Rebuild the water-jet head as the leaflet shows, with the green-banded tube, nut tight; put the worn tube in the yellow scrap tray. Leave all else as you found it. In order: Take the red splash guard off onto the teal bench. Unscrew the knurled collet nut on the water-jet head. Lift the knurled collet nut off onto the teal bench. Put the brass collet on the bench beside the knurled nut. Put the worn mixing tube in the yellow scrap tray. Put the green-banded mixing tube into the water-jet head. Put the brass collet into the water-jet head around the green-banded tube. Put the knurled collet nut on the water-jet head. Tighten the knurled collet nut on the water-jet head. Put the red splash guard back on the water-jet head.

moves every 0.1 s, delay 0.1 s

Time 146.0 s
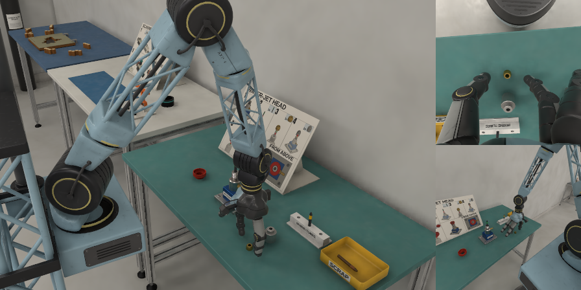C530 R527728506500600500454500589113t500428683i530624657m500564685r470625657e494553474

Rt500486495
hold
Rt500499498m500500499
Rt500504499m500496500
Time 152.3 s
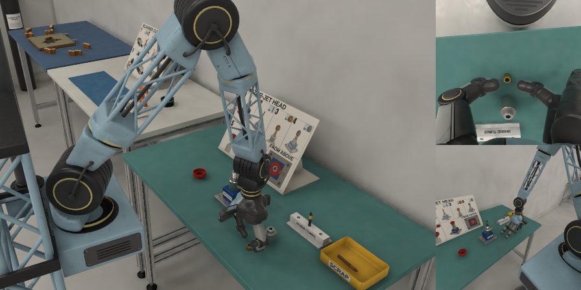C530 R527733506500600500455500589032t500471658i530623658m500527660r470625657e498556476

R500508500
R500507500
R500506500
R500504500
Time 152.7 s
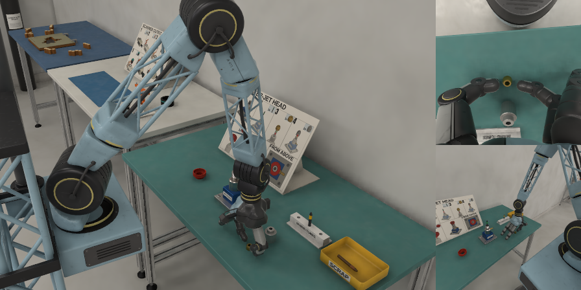C530 R527737506500600500455500589032t500471658i530623658m500527660r470625657e500558479

R500503500
R501501499
hold
hold
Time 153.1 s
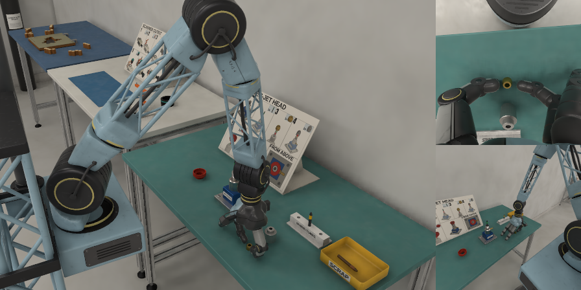C530 R528738506500600500454500589032t500471658i530623658m500527660r470625657e501559479

hold
R500501500
R500502500
R500503499
R500503499
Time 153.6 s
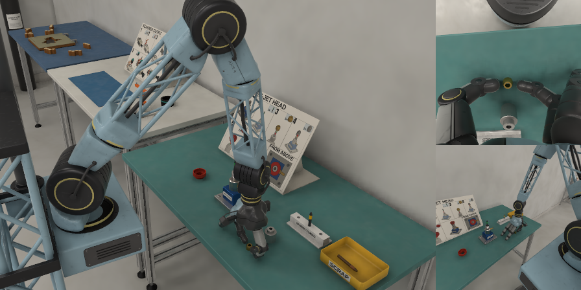C530 R528738506500600500454500589032t500471658i530623658m500527660r470625657e501559480

hold
hold
hold
Rt500504500m500496500
Rt500505500m500495500
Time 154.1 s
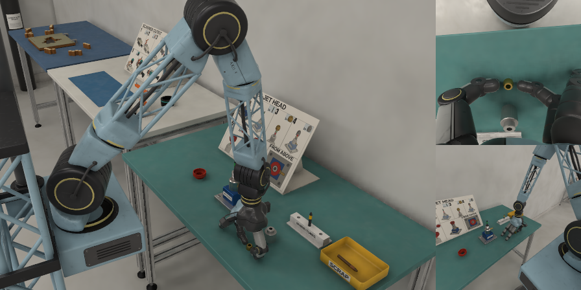C530 R528739506500600500454500589031t500472658i530623658m500526660r470625657e502559480

Rm500495500
Rt500503500m500495500
Rt500503500m500495500
Rt500503500m500495500
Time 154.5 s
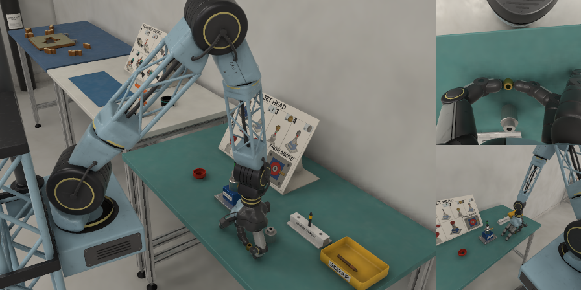C530 R528739506500600500454500589020t500476658i530623658m500519660r470625657e502559480

Rt500504500m500495500
Rt500499500m500499500
Rt500501499i500500499m500497498r500498502
Rt500502498i500496504m500495497r500493506
Ri500493506r500493506
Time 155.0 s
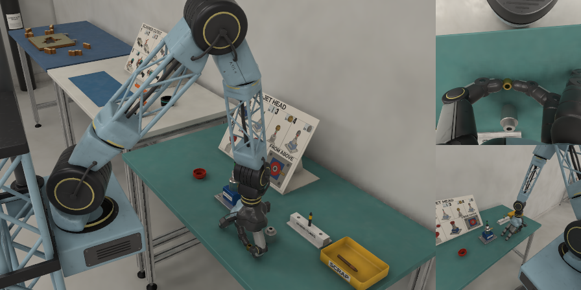C530 R528739506500600500454500589016t500477658i530621660m500517660r470624658e502559480

Rt500503499i500494505m500495498r500492506
Rt500503499i500493505r500492506
Ri500493505r500492506
Rr500492506
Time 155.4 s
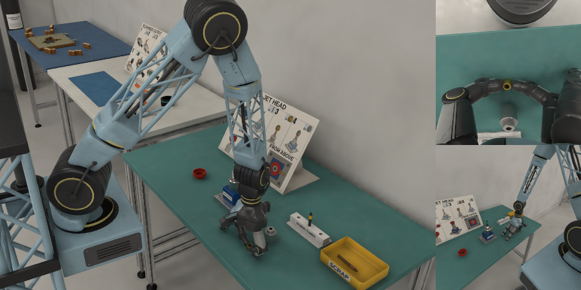C530 R527739506500600501454499589015t500478658i530617664m500516660r470616664e502559479

Rt500505498i500492505m500493497r500492505
R500500499t500508496i500492505m500489495r500492505
Ri500492505r500492505
Ri500492505m500489495r500492505
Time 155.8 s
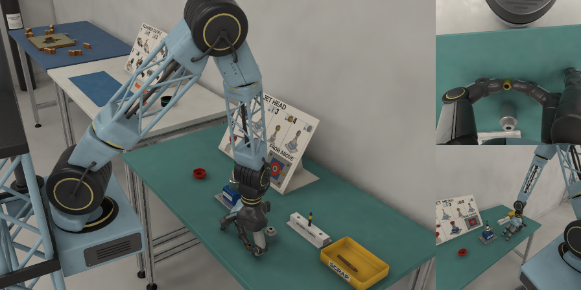C530 R527738506499600502454498589013t500478658i530613666m500515660r470612666e502559478

Ri500492505r500492505
Ri500492505r500492505
Ri500492505r500492505
hold
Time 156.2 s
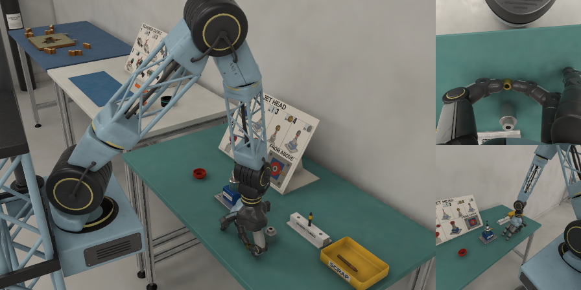C530 R527738506499600502454498589013t500479657i530611667m500515660r470611667e502559477

hold
Ri500492505r500492505
hold
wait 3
R501499498
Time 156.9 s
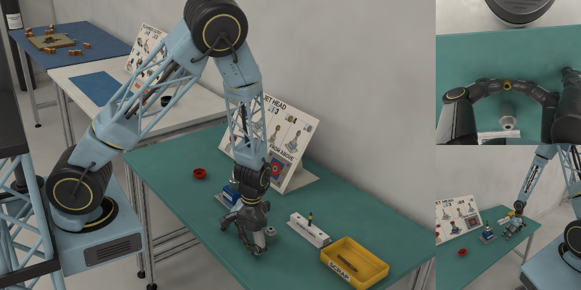C530 R527738506499600502454498589013t500479657i530610668m500515660r470610668e502559477

R501497498t500507497i500492505r500492505
R500496499i500492505r500492505
R500496500i500492505r500492505
R500497500i500492504
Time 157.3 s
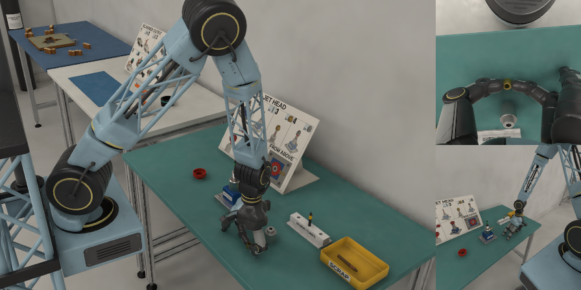C530 R527737506499600501455498589013t500479657i530605672m500515660r470604672e500558477

hold
hold
R501500499499500500500i500495502r500499500
hold
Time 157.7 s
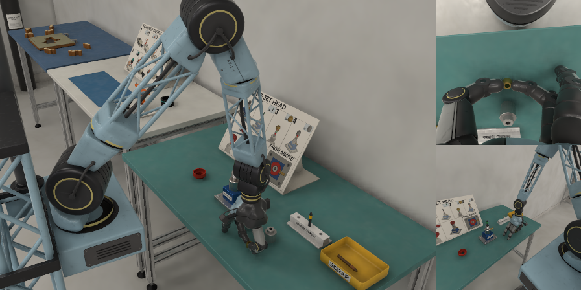C530 R527736506500600501454499589013t500479658i530600674m500515660r470601674e500558477

Ri500495502r500498501
Rr500496502
hold
hold
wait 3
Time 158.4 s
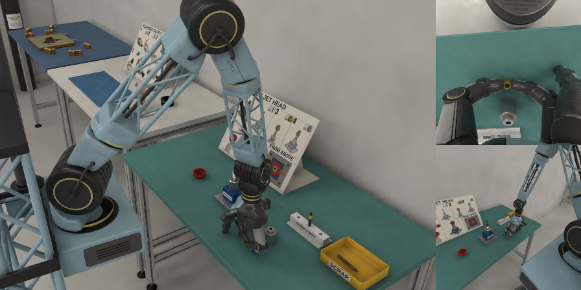C530 R527736506499600501454499589013t500479658i530597675m500515660r470599674e500558477

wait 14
R500496500
R499491500
R499484501
R499478502
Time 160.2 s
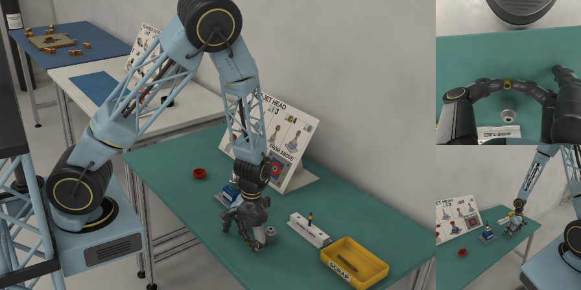C530 R527732506500600500455500589013t500479658i530595676m500515660r470597676e497555476

R501472501
R500469500
R500467501
R500466501
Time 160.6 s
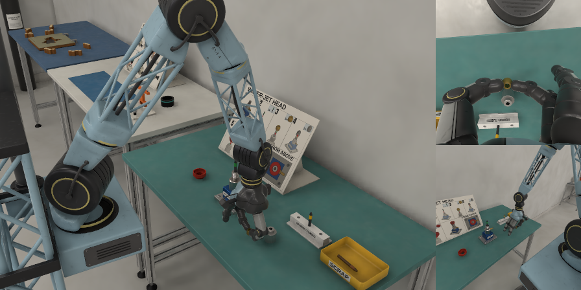C530 R527720507500600500454500589013t500479658i530595676m500515660r470597676e487548470

R500466501
R499467502
R499467504
R499467505
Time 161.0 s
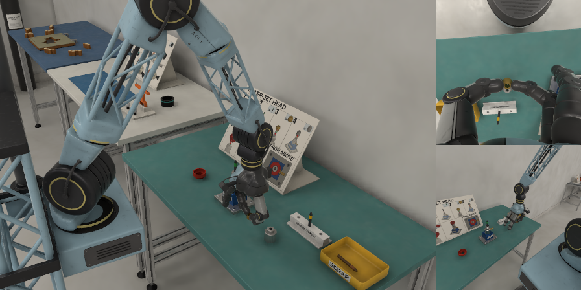C530 R527706508500600500454500589013t500479658i530595676m500515660r470597676e475541466

R499468508
R499470512
R498472518
R496475522
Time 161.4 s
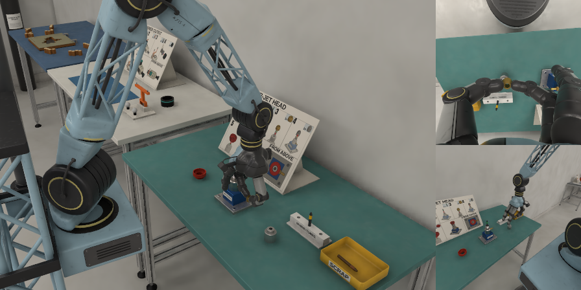C530 R526694511500600500454500589013t500479658i530595676m500515660r470597676e466537467

R495481527
R496487530
R496492532e505502506
R495495533
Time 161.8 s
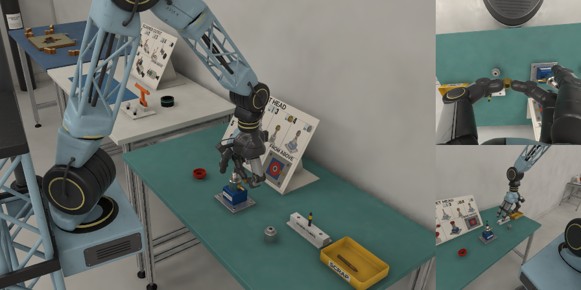C530 R524686525500600500454500589013t500479658i530595676m500515660r470597676e462535471

R495496533
R494496534
R493497534
R494498534
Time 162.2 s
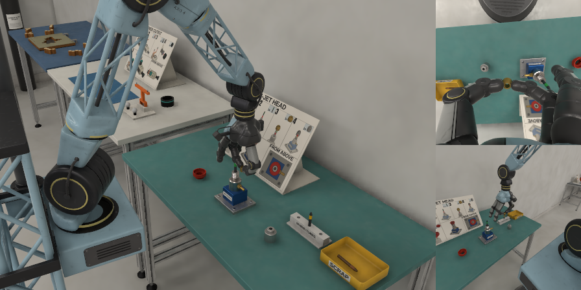C530 R522685539500600500455500589013t500479658i530595676m500515660r470597676e465537475

R495499534
R496499534
R496500533
R496503533
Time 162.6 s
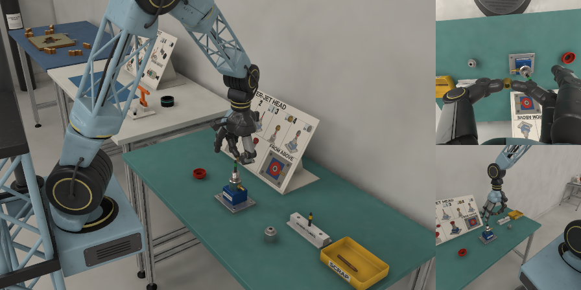C530 R520684553500600500454500589013t500479658i530595676m500515660r470597676e470539481

R495507533
R495510531
R496513523
R497514515
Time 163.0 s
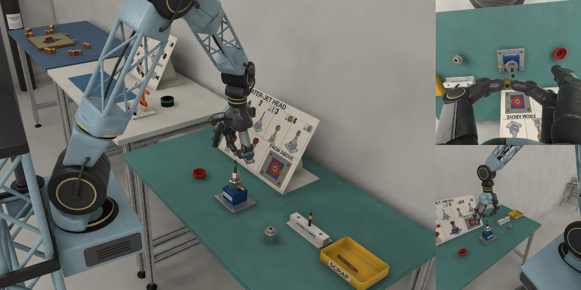C530 R518688565500600499454500589013t500479658i530595676m500515660r470597676e477543488

R499513507
R500509502
R500505500
hold
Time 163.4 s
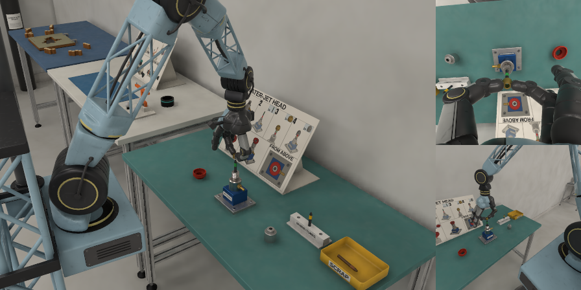C530 R518693567500600500455500589013t500479658i530595676m500515660r470597676e480545491

hold
hold
R500500499
R501501498
R501502499
